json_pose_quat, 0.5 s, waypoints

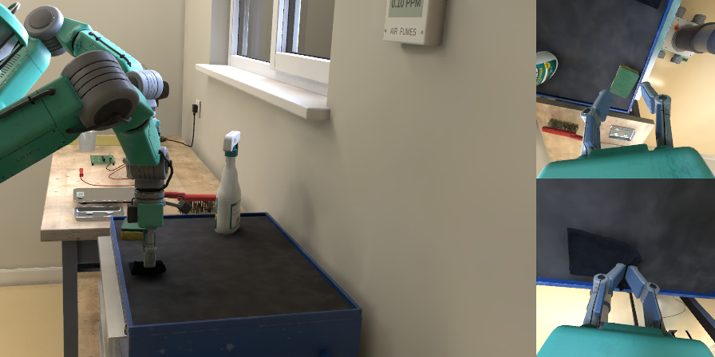R 442 -45 997, 0 -10 -99, 0 -99 10, 4. L 445 191 1139, 0 0 -100, -89 -46 0, 46. Base. Camera 300 -1352 1506, 29 93 -23, 96 -28 6
{"right": {"position": [0.442, -0.045, 0.997], "rotation": [0.050, 0.999, -0.001, 0.000], "gripper": 0.004}, "left": {"position": [0.445, 0.191, 1.139], "rotation": [0.001, -0.856, 0.517, 0.000], "gripper": 0.046}, "base": [0.000, 0.000, 0.000]}

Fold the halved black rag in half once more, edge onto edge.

{"right": {"position": [0.442, 0.006, 1.007], "rotation": [0.130, 0.992, -0.002, 0.001], "gripper": 0.002}, "left": {"position": [0.445, 0.192, 1.139]}}
